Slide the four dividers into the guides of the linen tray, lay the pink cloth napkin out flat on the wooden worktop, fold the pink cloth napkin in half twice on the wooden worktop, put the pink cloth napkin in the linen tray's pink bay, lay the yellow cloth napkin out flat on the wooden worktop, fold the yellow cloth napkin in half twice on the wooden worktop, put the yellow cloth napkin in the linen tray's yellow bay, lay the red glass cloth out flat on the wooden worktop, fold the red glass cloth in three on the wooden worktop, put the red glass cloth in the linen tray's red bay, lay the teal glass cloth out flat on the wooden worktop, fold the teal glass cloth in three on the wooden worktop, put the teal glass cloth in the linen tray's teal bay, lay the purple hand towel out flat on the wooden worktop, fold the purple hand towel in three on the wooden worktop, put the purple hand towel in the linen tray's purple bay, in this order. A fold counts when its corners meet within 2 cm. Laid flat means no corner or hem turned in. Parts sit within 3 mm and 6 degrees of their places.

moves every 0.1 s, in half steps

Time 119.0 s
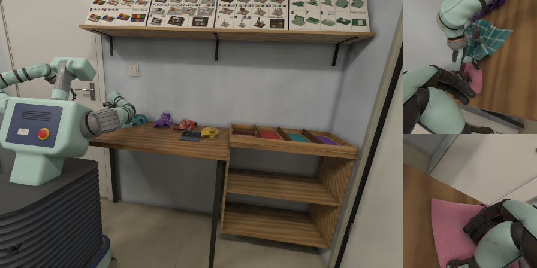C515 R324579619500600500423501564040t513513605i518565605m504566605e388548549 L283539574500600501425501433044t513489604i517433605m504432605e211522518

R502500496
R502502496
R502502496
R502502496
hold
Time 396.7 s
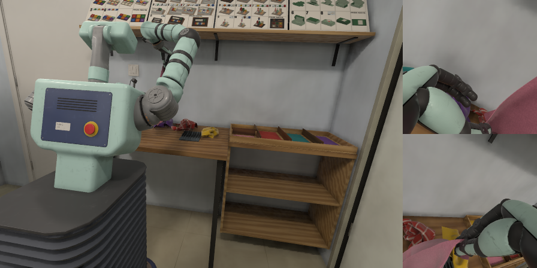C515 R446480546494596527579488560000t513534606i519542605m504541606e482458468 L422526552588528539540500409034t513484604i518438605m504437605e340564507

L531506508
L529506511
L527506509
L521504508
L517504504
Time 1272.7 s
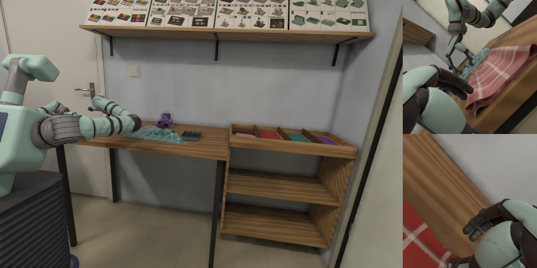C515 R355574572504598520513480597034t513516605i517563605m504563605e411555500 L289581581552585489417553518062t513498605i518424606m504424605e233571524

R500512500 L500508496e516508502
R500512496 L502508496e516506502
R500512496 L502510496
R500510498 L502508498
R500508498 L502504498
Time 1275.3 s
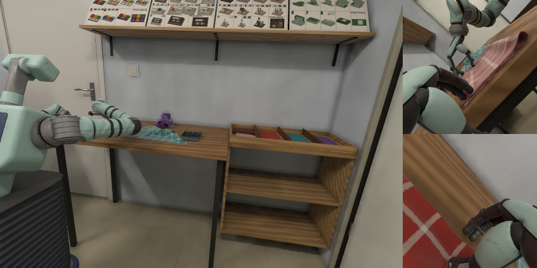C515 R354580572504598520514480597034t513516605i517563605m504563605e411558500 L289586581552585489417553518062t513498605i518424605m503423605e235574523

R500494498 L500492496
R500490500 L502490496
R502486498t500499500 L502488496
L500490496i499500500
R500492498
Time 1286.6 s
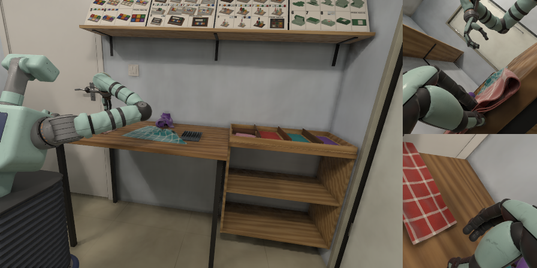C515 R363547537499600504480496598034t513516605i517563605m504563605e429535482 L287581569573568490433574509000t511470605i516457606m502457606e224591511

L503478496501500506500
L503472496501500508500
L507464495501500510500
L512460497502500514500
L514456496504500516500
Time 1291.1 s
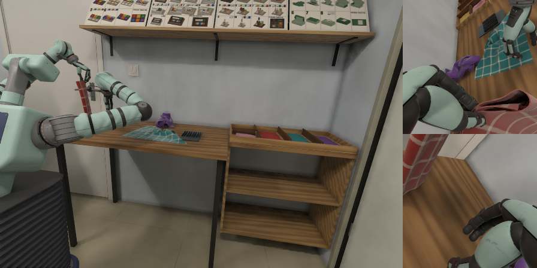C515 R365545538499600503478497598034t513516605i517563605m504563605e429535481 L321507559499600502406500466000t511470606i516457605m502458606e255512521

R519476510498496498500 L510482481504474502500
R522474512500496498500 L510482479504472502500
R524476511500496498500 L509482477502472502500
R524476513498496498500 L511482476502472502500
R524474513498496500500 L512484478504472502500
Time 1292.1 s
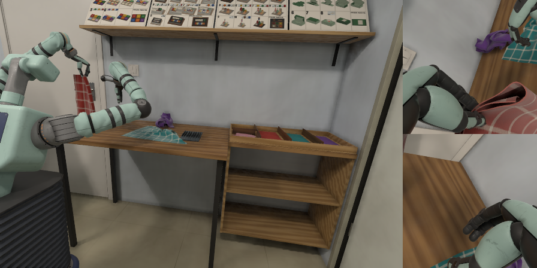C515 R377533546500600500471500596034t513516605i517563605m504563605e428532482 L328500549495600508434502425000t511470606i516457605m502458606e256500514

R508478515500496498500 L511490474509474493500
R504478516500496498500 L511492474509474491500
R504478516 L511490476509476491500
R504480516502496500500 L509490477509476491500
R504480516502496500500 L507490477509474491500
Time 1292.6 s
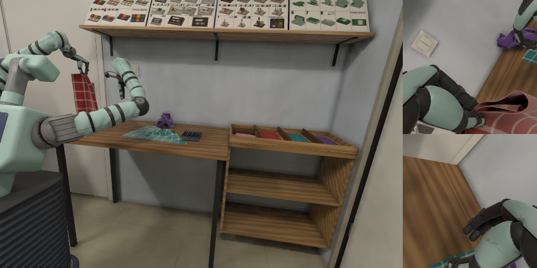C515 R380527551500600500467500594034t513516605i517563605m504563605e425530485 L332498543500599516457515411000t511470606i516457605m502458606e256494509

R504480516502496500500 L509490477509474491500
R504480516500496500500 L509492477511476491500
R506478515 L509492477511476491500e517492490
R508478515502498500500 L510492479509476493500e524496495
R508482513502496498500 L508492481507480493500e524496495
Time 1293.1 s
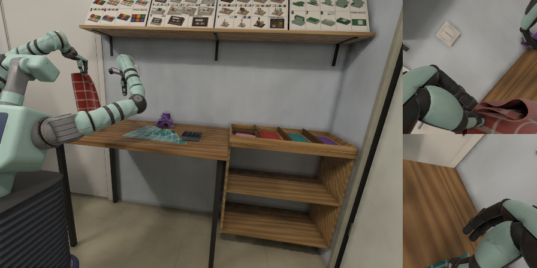C515 R382522556500600500464500593034t513516605i517563605m504563605e421528489 L335497538503597526481526405000t511470606i516457605m502458606e259490505

R503484508 L506492483505486495500e518498496
R498492502 L501496490502492498500e510502501
Le504504503
hold
hold
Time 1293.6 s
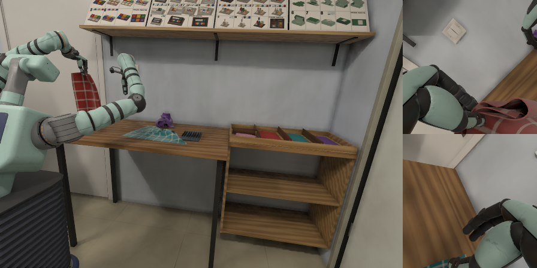C515 R382522557501600500463500593034t513516605i517563605m504563605e420527490 L336496537503596527486527405000t511470606i516457605m502458606e261489504

hold
hold
hold
R496496498 L496496497
hold
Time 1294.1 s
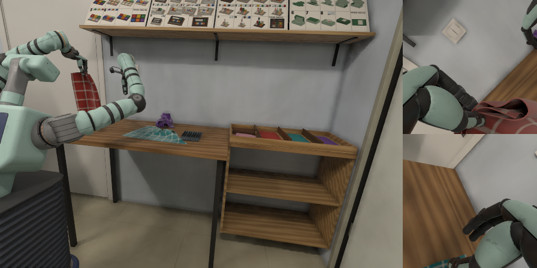C515 R382521557501600500463500593034t513516605i517563605m504563605e419527490 L336496537503596527486527405000t511470606i516457605m502458606e261489503

hold
hold
hold
hold
hold
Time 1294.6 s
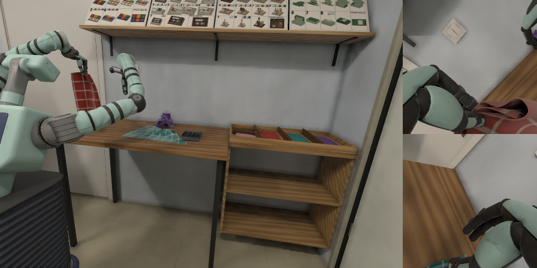C515 R382521557501600500463500593034t513516605i517563605m504563605e419527490 L336496537503596527486527405000t511470606i516457605m502458606e261489503

hold
hold
hold
hold
hold
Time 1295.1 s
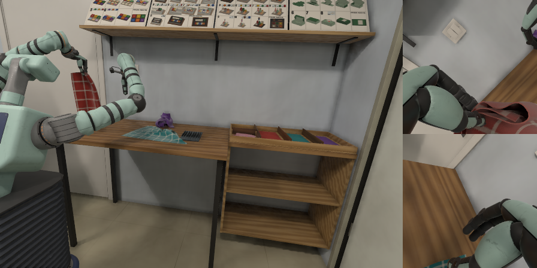C515 R382521557501600500463500593034t513516605i517563605m504563605e419527490 L336496537503596527486527405000t511470606i516457605m502458606e261489503

hold
hold
hold
hold
hold
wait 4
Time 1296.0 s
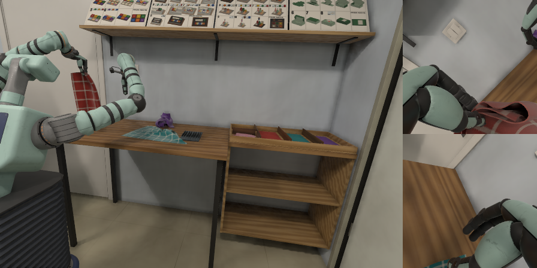C515 R382521557501600500463500593034t513516605i517563605m504563605e419527490 L336496537503596527486527405000t511470606i516457605m502458606e261489503

Re492512513
Re483526526
R496496498e472538536 L498498498
Re464540539
R498496496500500500500e462538539
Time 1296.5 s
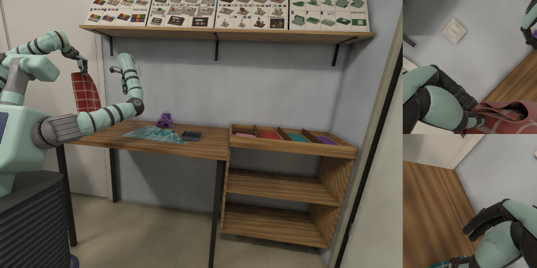C515 R382521557500600500463500593034t513516605i517563605m504563605e415533496 L336496537503596527486527405000t511470606i516457605m502458606e261488503

Re460536537
Re460528533
hold
hold
hold
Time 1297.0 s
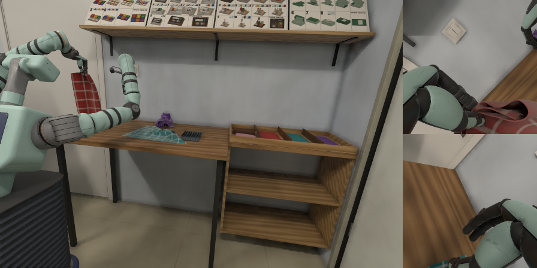C515 R382521557500600500463500593034t513516605i517563605m504563605e409539501 L336496537503596527486527405000t511470606i516457605m502458606e261489503

hold
hold
hold
B500497500
B501492500
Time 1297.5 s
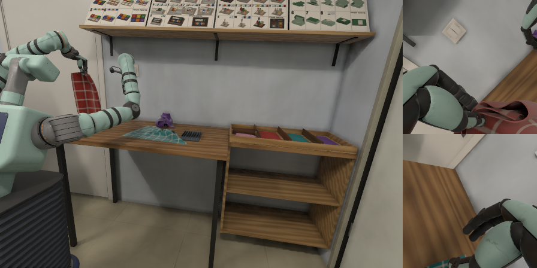C515 R382521557500600500463500593034t513516605i517563605m504563605e409538501 L336496537504596527486527405000t511470606i516457605m502458606e262489503

B501488500
B501484500
B502479500
B503475500
B503471500
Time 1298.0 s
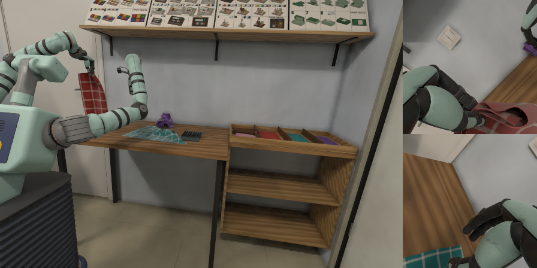C515 R394521557500600500463500593034t513516605i517563605m504563605e419538501 L347496536504596527486527405000t511470606i516457605m502458606e272489503

B503467500
B503463500
B504459500
B504455500
B504452500
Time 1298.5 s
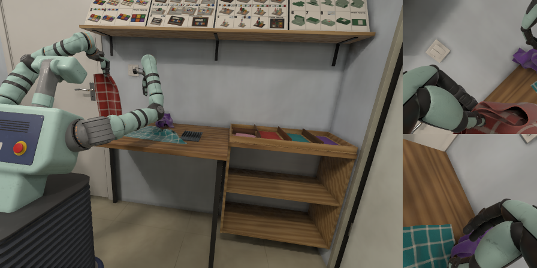C515 R416521555500600500463500593034t513516605i517563605m504563605e441538499 L370496535504596527486527405000t511470606i516457605m502458606e293489502

B505449501
B505446500
B505443500
B505440500
B506437500
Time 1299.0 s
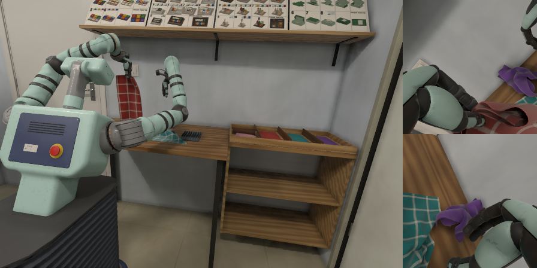C515 R448521554500600500463500593034t513516605i517563605m504563605e471538498 L401496533504596527486527405000t511470606i516457605m502458606e323489500

B506435500
B506433501
B506432501
B506430500
B507429500
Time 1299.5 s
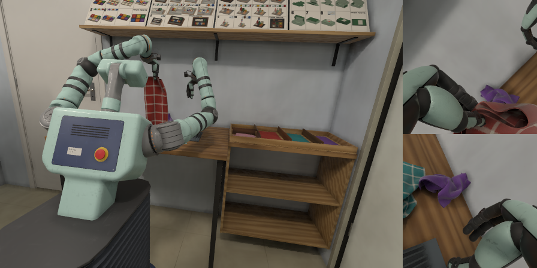C515 R485521552500600500463500593034t513516605i517563605m504563605e509538496 L439496531503596527486527405000t511470606i516457605m502458606e361489498

B507428500
B506427500
B507426500
B507426500
B507426500
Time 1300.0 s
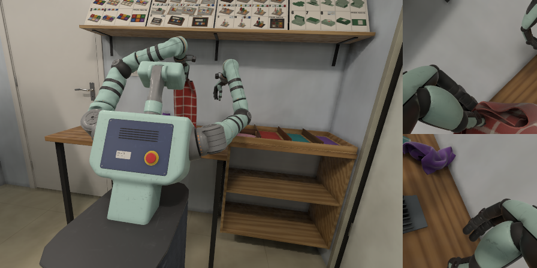C515 R526521550500600500463500593034t513516605i517563605m504563605e549538494 L480496529503596527486527405000t511470606i516457605m502458606e401489496

B506426501
B506427501
B507428500
B507429500
B506430500
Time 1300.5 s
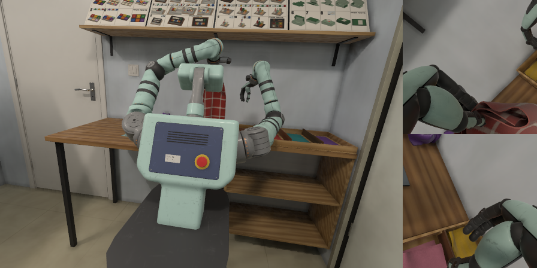C515 R566521548500600500462500593034t513516605i517563605m504563605e589538492 L520497527503596527486527405000t511470606i516457605m502458606e442489494

B506432500
B506434500
B506436500
B506439500
B505441501
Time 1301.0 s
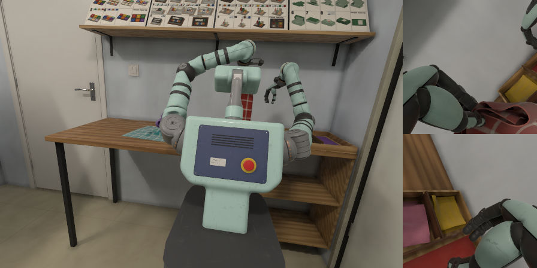C515 R602521546500600500462500593034t513516605i517563605m504563605e626538490 L556496525503596527486527405000t511470606i516457605m502458606e478489492

B505444501
B505447500
B505450500
B504453500
B504456500
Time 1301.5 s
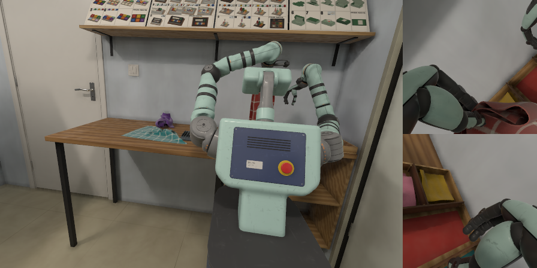C515 R628522545500600500462500593034t513516605i517563605m504563605e654538489 L581497524503596527486527405000t511470606i516457605m502458606e507489490

B504460500
B503464500
B502468500
B502473500
B502477500
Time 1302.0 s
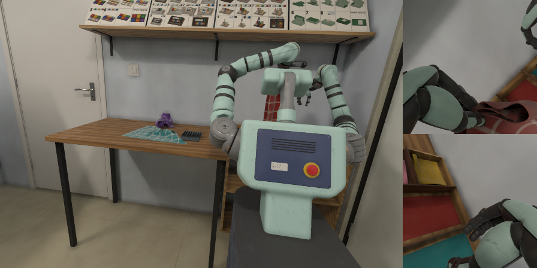C515 R648521543500600500462500593034t513516605i517563605m504563605e674538488 L602496522503596527486527405000t511470606i516457605m502458606e526489489

B502481500
B502485501
B501489500
B501494500
hold
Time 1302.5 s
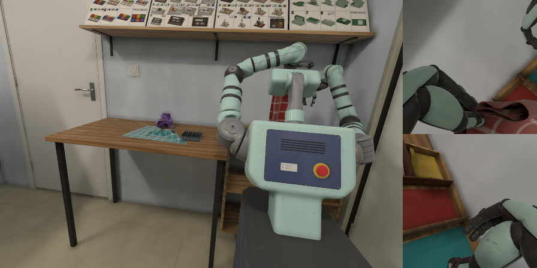C515 R654521543500600500462500593034t513516605i517563605m504563605e681538488 L608496522503596527486527405000t511470606i516457605m502458606e533489489

hold
hold
hold
hold
hold
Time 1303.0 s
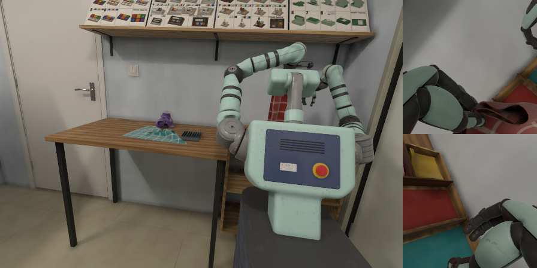C515 R654521544500600500462500593034t513516605i517563605m504563605e681538488 L608496523503596527487527405000t511470606i516457605m502458606e533489489

hold
hold
hold
hold
hold
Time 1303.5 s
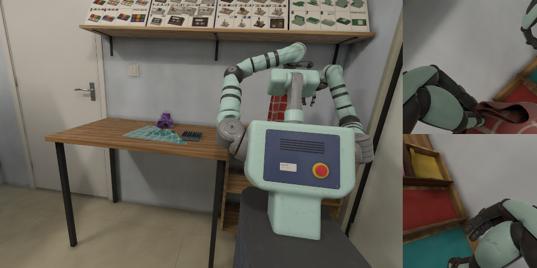C515 R654521544500600500462500593034t513516605i517563605m504563605e681538488 L608496523503596527487527405000t511470606i516457605m502458606e533489489

hold
hold
hold
hold
hold
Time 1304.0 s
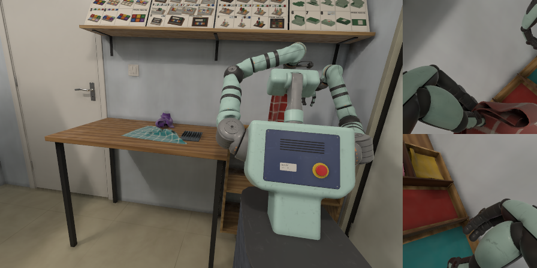C515 R654521544500600500462500593034t513516605i517563605m504563605e681538488 L608496523503596527487527405000t511470606i516457605m502458606e533489489

hold
hold
hold
hold
hold
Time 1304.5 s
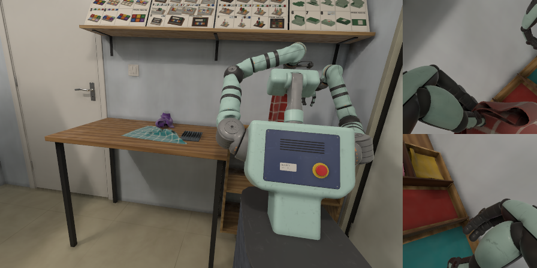C515 R654521544500600500462500593034t513516605i517563605m504563605e681538488 L608496523503596527487527405000t511470606i516457605m502458606e533489489

hold
hold
hold
hold
hold
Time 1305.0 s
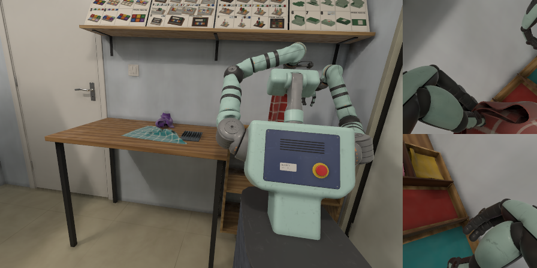C515 R654521544500600500462500593034t513516605i517563605m504563605e681538488 L608496523503596527487527405000t511470606i516457605m502458606e533489489

hold
hold
hold
hold
hold
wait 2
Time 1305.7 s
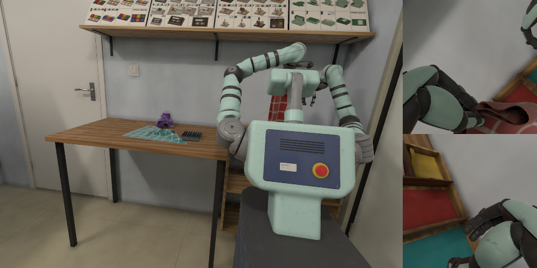C515 R654521544500600500462500593034t513516605i517563605m504563605e681538488 L608496523503596527487527405000t511470606i516457605m502458606e533489489

hold
hold
hold
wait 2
L499506488498500500500
L499514478496500500500e501510510
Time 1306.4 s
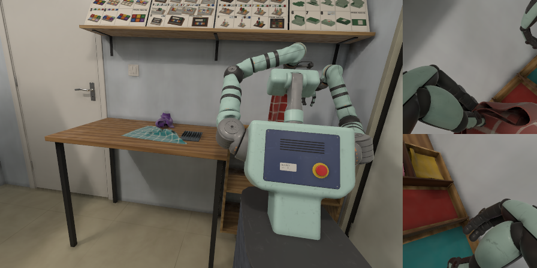C515 R654521544500600500462500593034t513516605i517563605m504563605e681538488 L608497522503596527486527405000t511470606i516457605m502458606e533489489

L501520472494500501500e502514514
L500524468492500499500e501510510
L500528464490500499500
L498528464490500501500
L495528462490500501500
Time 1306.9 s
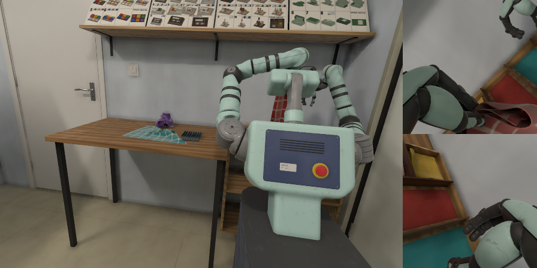C515 R654521544500600500462500593034t513516605i517563605m504563605e681538488 L608505513503598520486520403000t511470606i516457605m502458606e532489489

L495530462490500501500
L494530464492500501500
L492526469492500501500
L493522473492502501500
L495516476494500501500
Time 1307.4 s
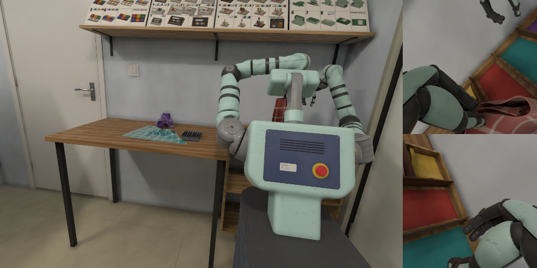C515 R654521544500600500462500593034t513516605i517563605m504563605e681538488 L607514504502599513486513402000t511470606i516458605m502458606e530488488

L496508486
L497500494
hold
hold
hold
